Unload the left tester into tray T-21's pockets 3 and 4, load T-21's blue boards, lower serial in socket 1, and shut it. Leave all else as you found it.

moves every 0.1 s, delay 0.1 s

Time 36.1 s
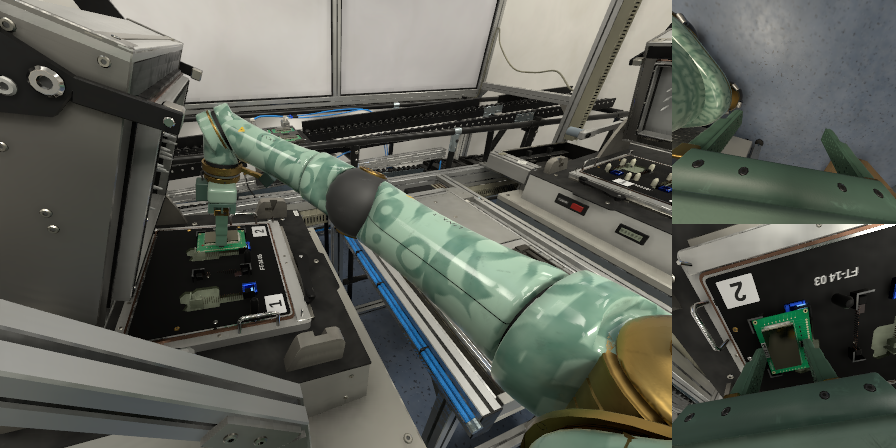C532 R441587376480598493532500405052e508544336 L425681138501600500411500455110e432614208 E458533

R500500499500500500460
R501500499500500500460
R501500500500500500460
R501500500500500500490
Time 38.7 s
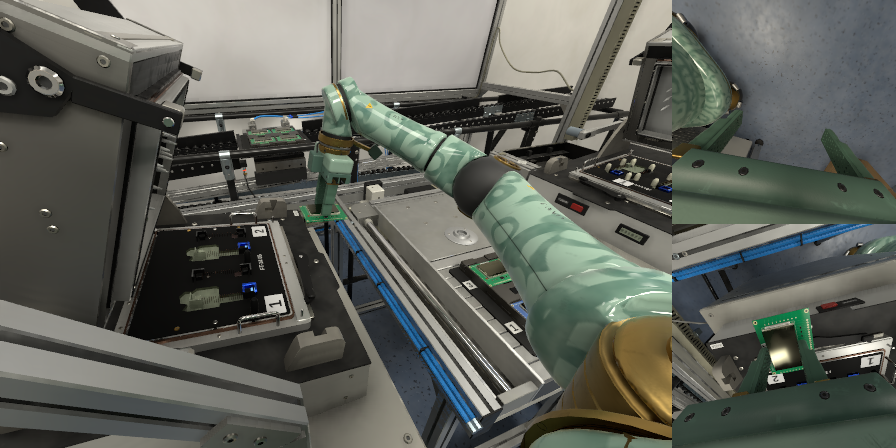C532 R499579389481598493532500405039e560545345 L425681138501600500411500455110e432614208 E458533

R557506495
R556507493500500498500
R555507491500499498500
R556507490500499497500
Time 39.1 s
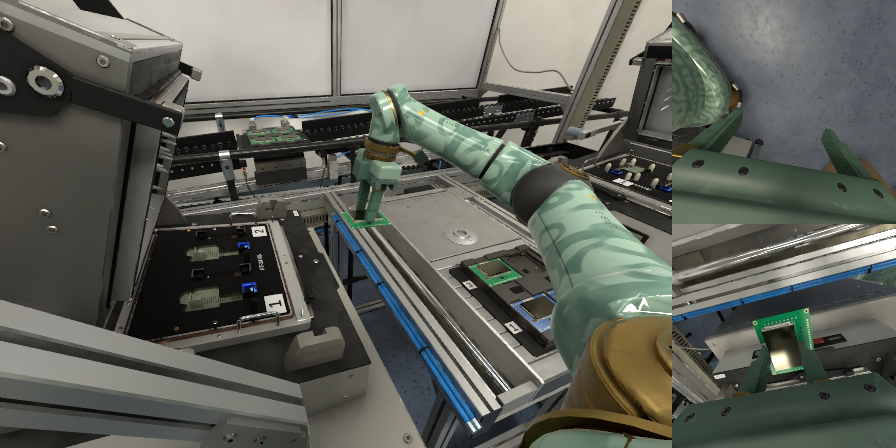C532 R523582386484598494532500405039e580545339 L425681138501600500411500455110e432614208 E458533

R556507490500500497500
R556507490
R556507490501500498500
R555507490501500498500
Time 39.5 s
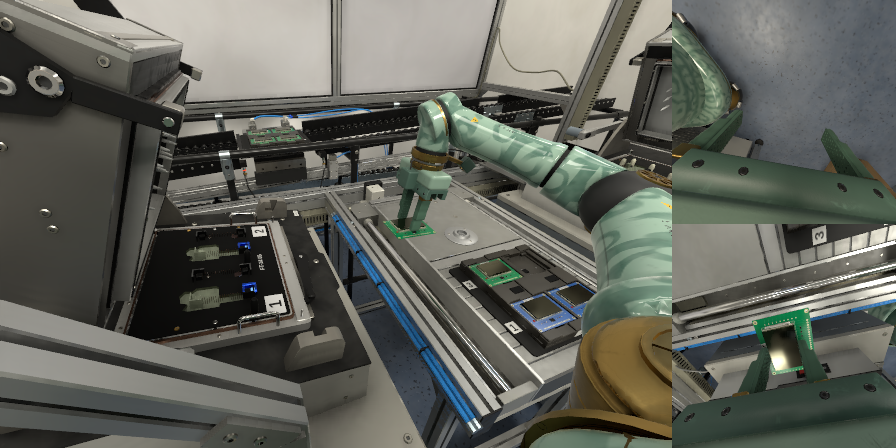C532 R544584382486599495532499405039e593544331 L425681138501600500411500455110e432614208 E458533

R555507491500500498500
R556507491500500498500
R555507493501500498500
R555508494501500498500e519494476
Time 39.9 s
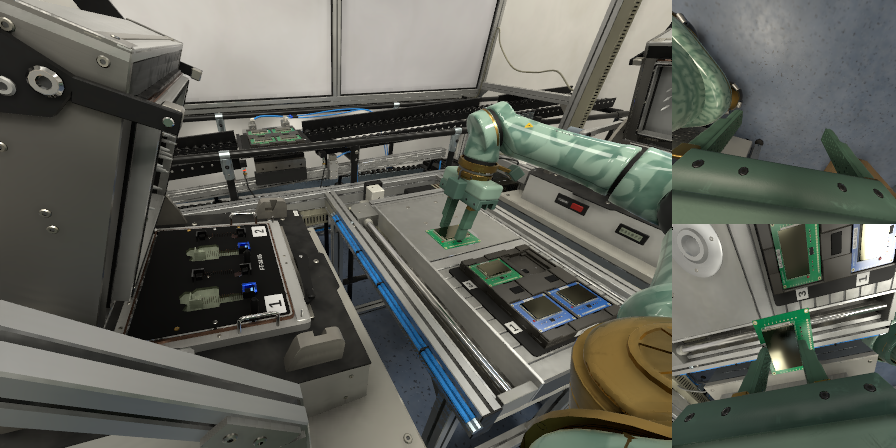C532 R567587378489599496532500405039e606539319 L425681138501600500411500455110e432614208 E458533

R555509497500500498500
R554510500500500498500
R555511505
R553512509
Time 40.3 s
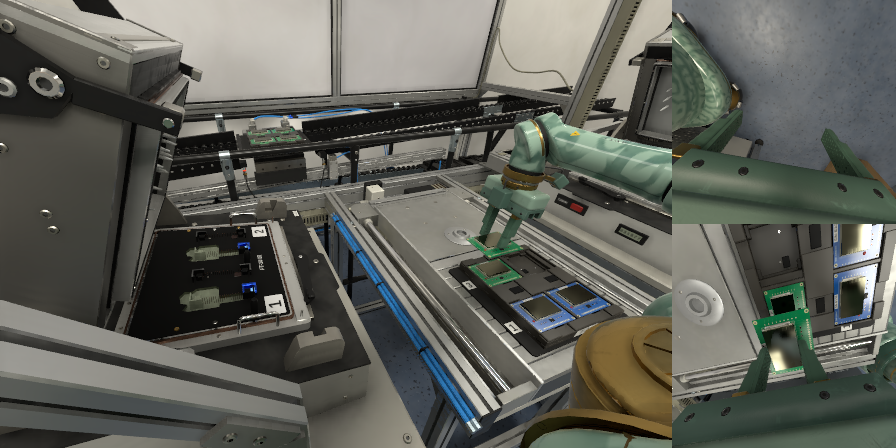C532 R593592378491600496533499405039e613537310 L425681138501600500411500455110e432614208 E458533

R553514513
R550516516
R541518515
R530518511
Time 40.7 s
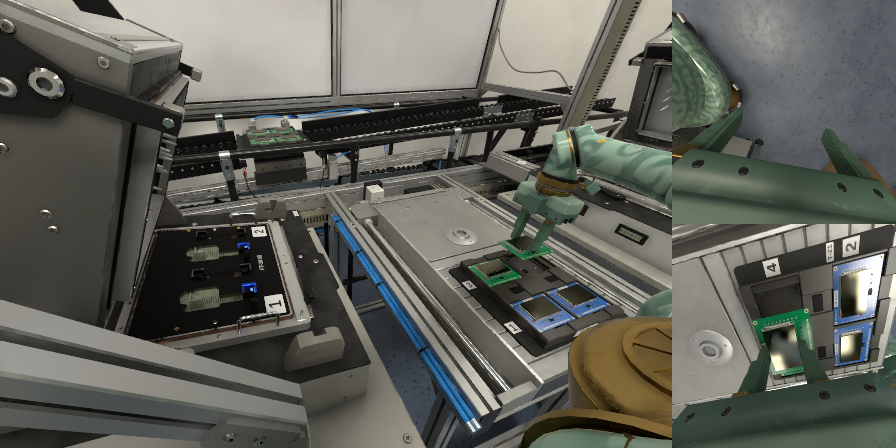C532 R614599383491599496533499405039e610538314 L425681138501600500411500455110e432614208 E458533

R517515506
R506512503
R500509501
R498506500
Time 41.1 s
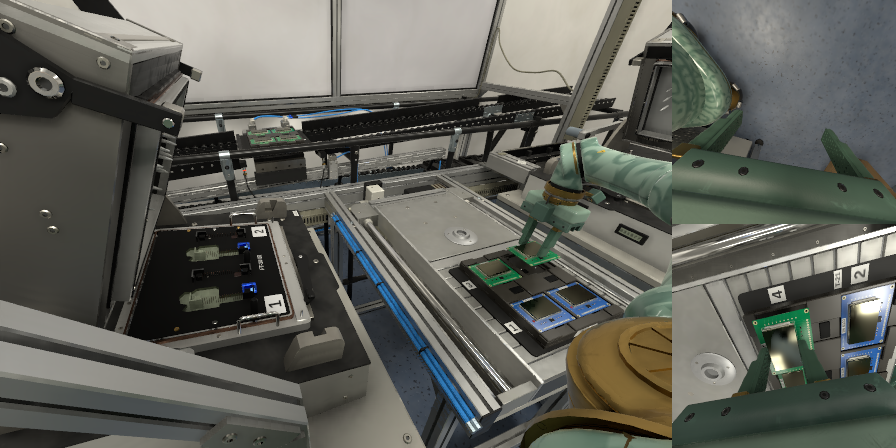C532 R618605385492600496533499405039e608540317 L425681138501600500411500455110e432614208 E458533

R499503500
R500501500
hold
hold
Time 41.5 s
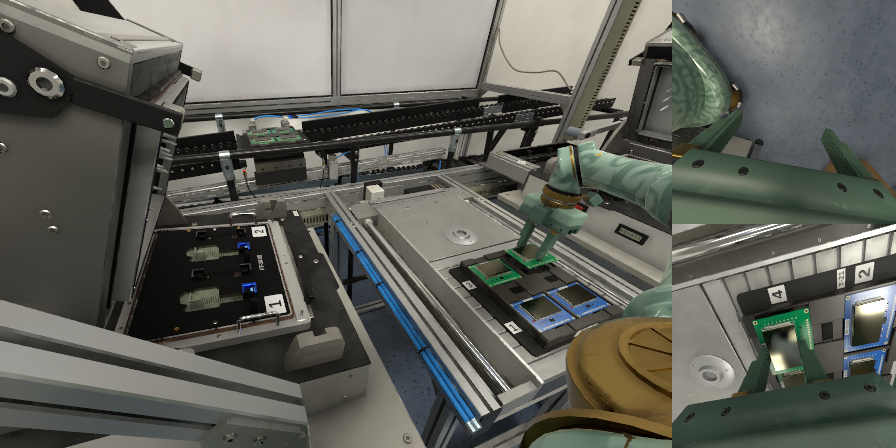C532 R618606385492600496533499405039e608540317 L425681138501600500411500455110e432614208 E458533

hold
R499504499
R499508498500501500500
R499510499
R500509499
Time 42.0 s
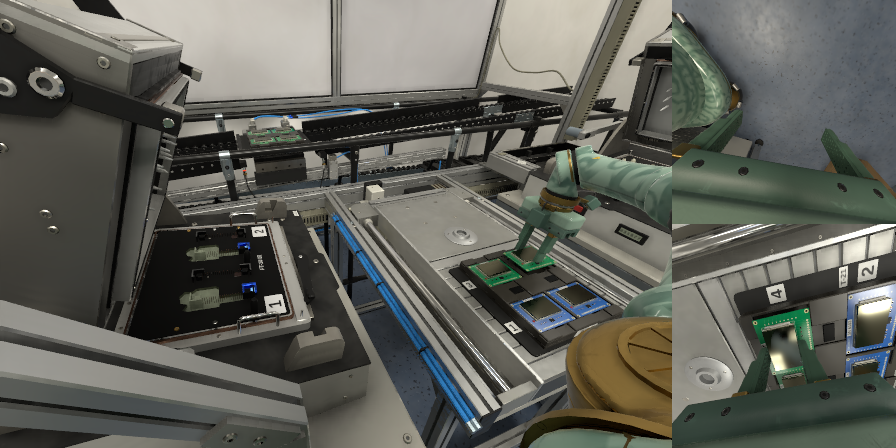C532 R618609385492600496532499405039e608541317 L425681138501600500411500455110e432614208 E458533

R500507499
R501504499
R500502500
R500501500
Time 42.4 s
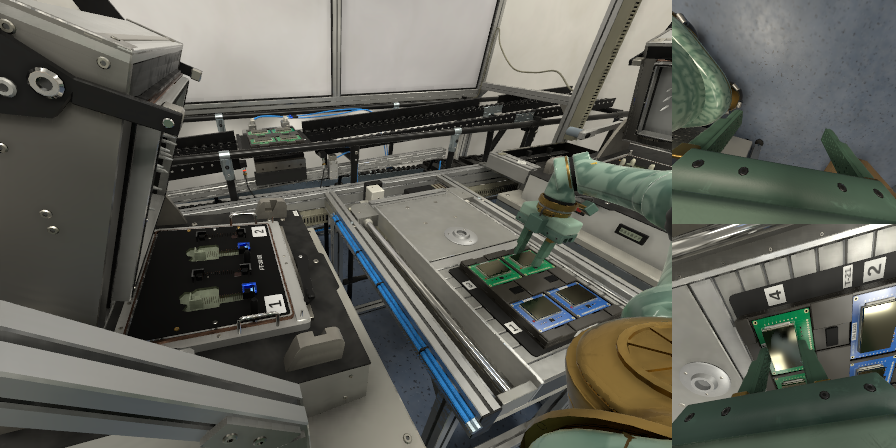C532 R618611385492600496532499405039e607541318 L425681138501600500411500455110e432614208 E458533

hold
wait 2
R500501500500500500510
R500501500500500500503
R500500499
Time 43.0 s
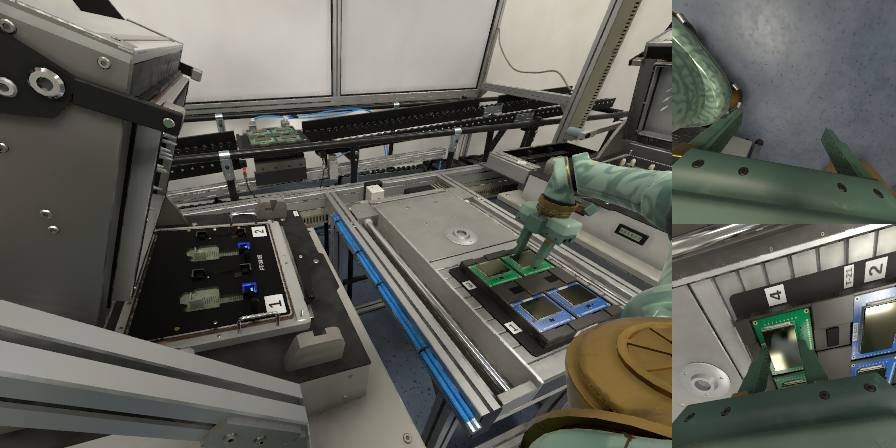C532 R618611385492600497532499405049e607541318 L425681138501600500411500455110e432614209 E458533

R500495499
R501490499
R501485500
R501481498500500500510
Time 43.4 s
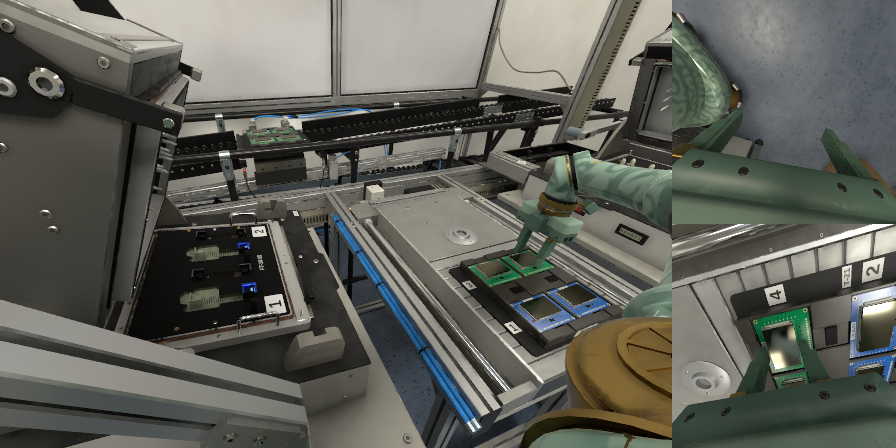C532 R618609385492600497532499405042e608540317 L425681138501600500411500455110e432614209 E458533

R504478488e511494486
R508478476e518490474
R512484466e522490463
R514492460
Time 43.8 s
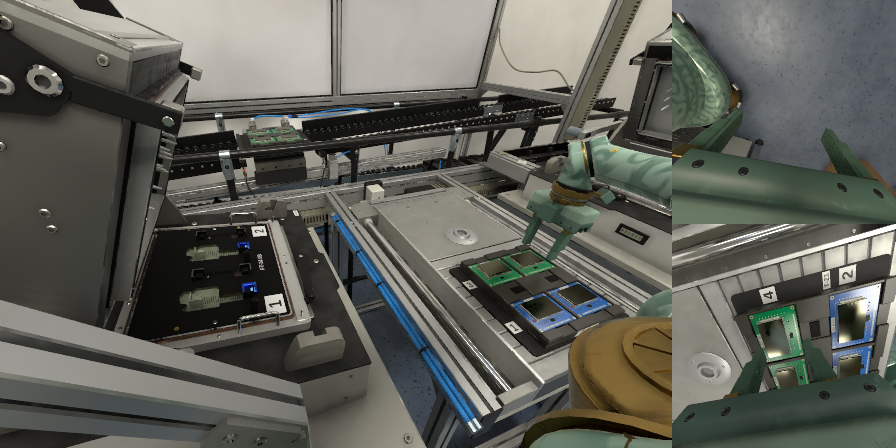C532 R620601380492600497532499405052e612537311 L425681138501600500410500455110e432614208 E458533

R515498457
R515502458
R512506465
R509510473
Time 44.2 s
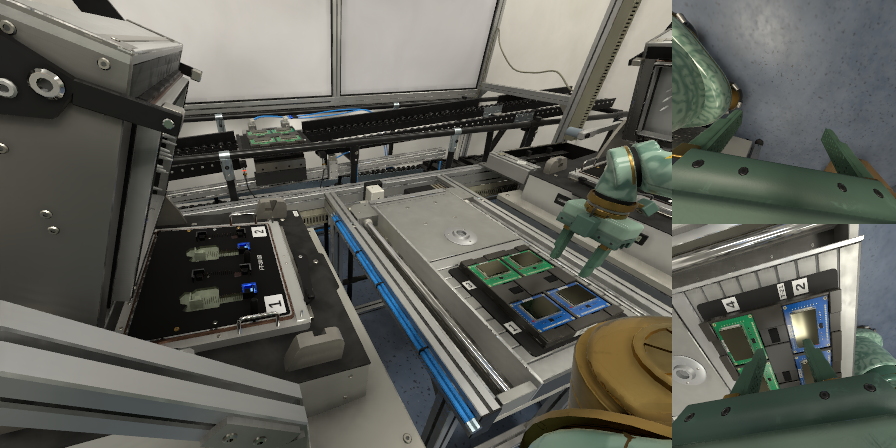C532 R625600363493600497532500405052e620534294 L425682138501600500411500455110e432614209 E458533

R505512486
R502510495
R500507500
R500504500
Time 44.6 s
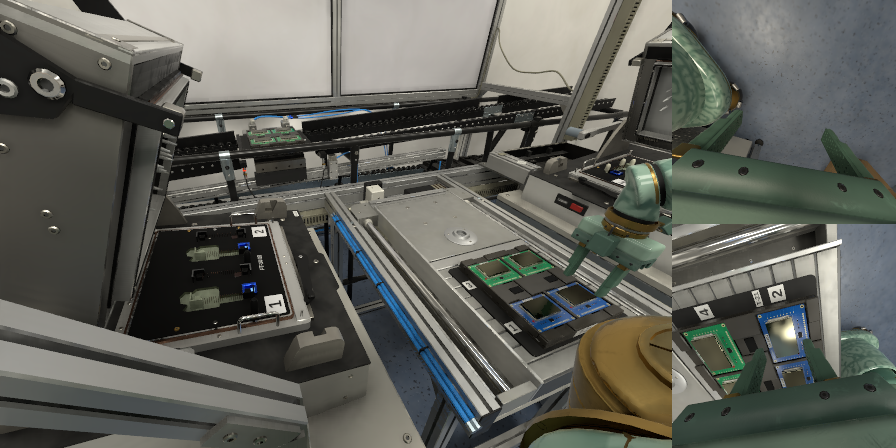C532 R628604356492600497532499405052e622534288 L425682138501600500411500455110e432614208 E458533

R500502500
R499501500
hold
R500500500
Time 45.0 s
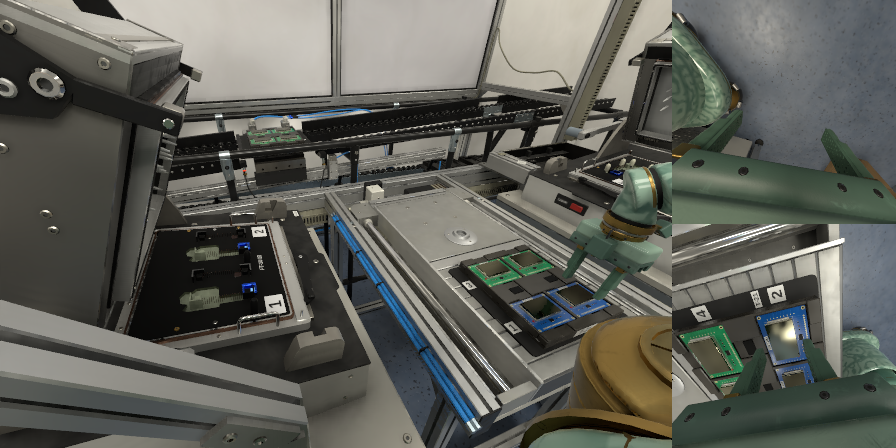C532 R628605356492600497532499405052e622534288 L425682138501600500411500455110e432614209 E458533

hold
hold
R500506499e501507499
R500512499
R500512500500499500500
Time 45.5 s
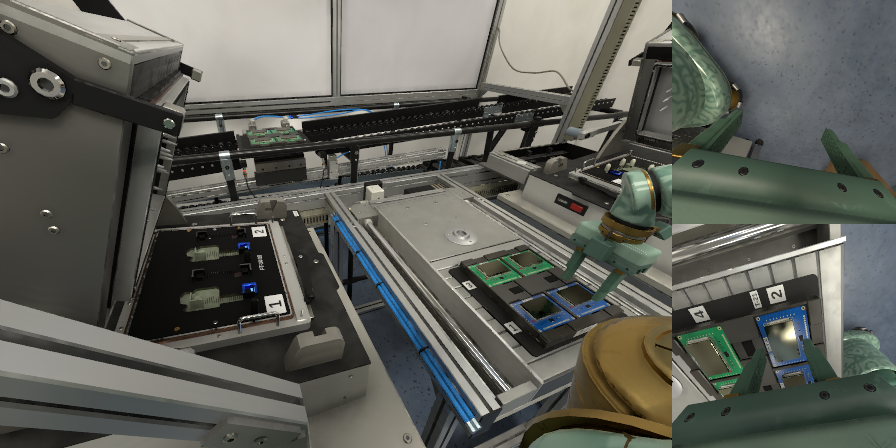C532 R628608356492600496532499405052e622536288 L425682138501600500411500455110e432614209 E458533

R500508500
R500505500
R500503499
R500502499
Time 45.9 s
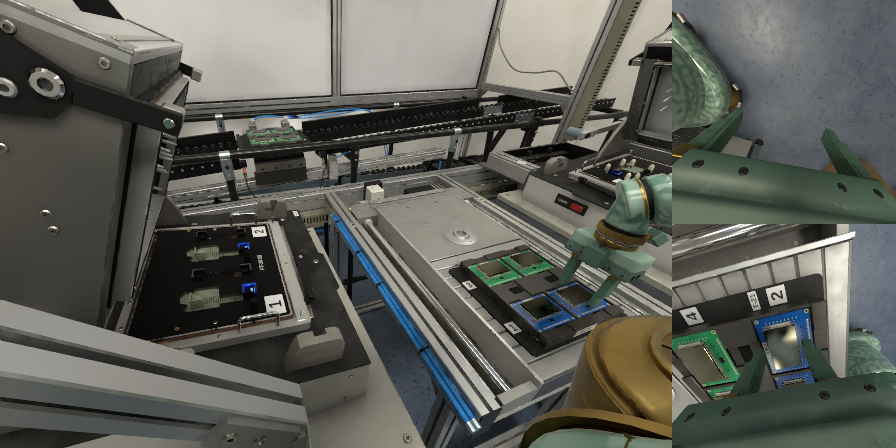C532 R628611356492600496533499405052e622537289 L425681138501600500411500455110e432614209 E458533

hold
R500500500
R500500500501500500460
R500500500501500500460
